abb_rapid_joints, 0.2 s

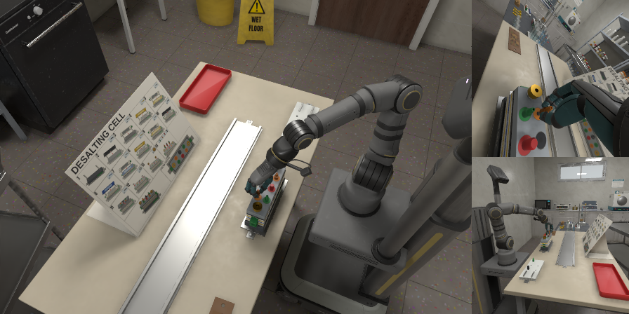R joints -85 -27 -43 122 -17 39 -2, 353 227 121, 4 4 -100, 64 76 5, 6, tips 13 30 104, 20 49 105, 5 48 105. Torso joints 386. Base. Camera 189 754 1033, 24 -54 -80, -92 -40 0
MoveAbsJ [-84.7,-26.6,-43.1,121.9,-16.8,38.7,-2.1], vmax, fine, tool0;
g_MoveTo 5.8;
Set_thumb [13.0,30.0,104.0];
Set_index [20.3,49.0,105.3];
Set_middle [5.5,47.8,104.9];
Set_torso [385.8];
Set_base [0.0,0.0,0.0];

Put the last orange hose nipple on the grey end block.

MoveAbsJ [-84.6,-26.7,-43.2,122.5,-16.8,37.7,-2.2], vmax, fine, tool0;
g_MoveTo 0.0;
Set_thumb [13.8,36.9,101.9];
Set_index [19.4,44.6,103.9];
Set_middle [5.3,44.5,103.6];
Set_base [0.0,0.1,0.0];
